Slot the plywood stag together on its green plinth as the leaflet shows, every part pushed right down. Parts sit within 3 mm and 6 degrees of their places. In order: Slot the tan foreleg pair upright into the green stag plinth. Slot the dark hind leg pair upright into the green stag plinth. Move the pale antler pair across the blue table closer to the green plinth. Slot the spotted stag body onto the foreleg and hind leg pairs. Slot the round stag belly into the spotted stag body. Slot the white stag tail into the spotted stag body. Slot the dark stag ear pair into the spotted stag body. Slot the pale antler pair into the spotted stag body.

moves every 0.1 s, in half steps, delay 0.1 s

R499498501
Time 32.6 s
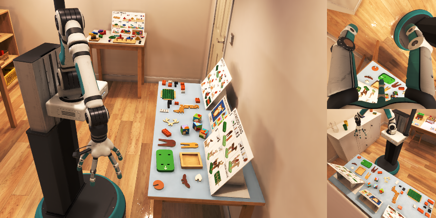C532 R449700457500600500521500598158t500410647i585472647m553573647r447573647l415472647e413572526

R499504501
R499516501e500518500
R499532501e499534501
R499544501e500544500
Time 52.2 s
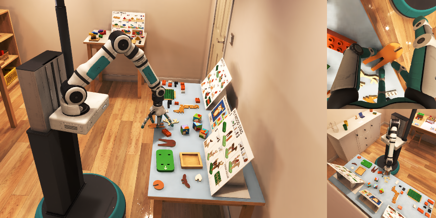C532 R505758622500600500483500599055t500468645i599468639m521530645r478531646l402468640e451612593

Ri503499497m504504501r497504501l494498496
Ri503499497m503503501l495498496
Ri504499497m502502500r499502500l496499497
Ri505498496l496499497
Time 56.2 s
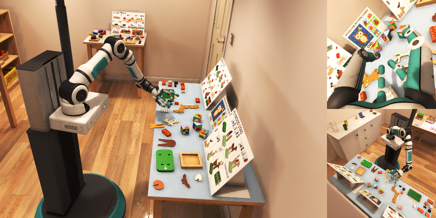C532 R527733651583535457469594516028t500482646i575475648m514519647r486519647l426476649e439630626

Ri489504501l509503500
Ri492503500l506502500
Ri494502499l505502499
Ri495502499l505502499 B500495501
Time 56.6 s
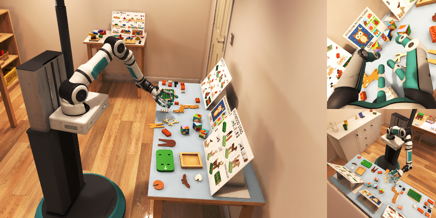C532 R527733651583535457469594516026t500482646i560480650m513518647r487518647l439480650e439630626

Ri495502499l505501499 B499486504
Ri495502498l505501499 B498476507
Ri495501498l505501498 B498466509
Ri495501498l504502498 B498457511
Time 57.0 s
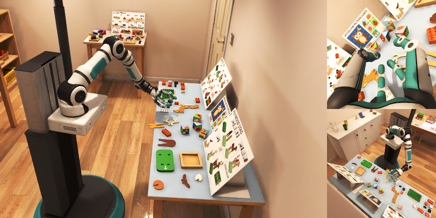C532 R525733648584535458469594516026t500482646i554483649m513518647r487518647l445482649e436630622

Rl504502498 B498450514
Rl503501499 B498444516
B497439517
B497436518
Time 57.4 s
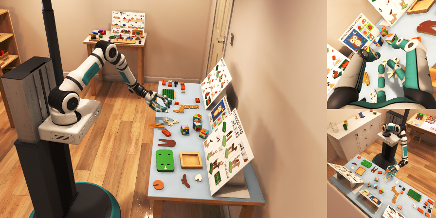C532 R516733633585535461468594515026t500482646i549484647m513518647r487518647l450484647e429630603

B497434518
B497433518
B497433518
B497436518
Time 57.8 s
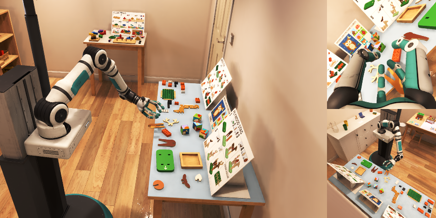C532 R505733612587535466467594513026t500482646i549484647m513518647r487518647l451484647e420630578

B497440517
B497445515
B498452513
B498460511
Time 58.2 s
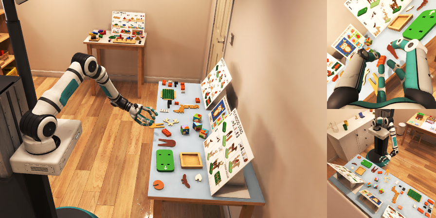C532 R496733593589535471467594511026t500482646i549484647m513518647r487518647l451484647e412630554

B498469509
B499478506
B499488503
hold
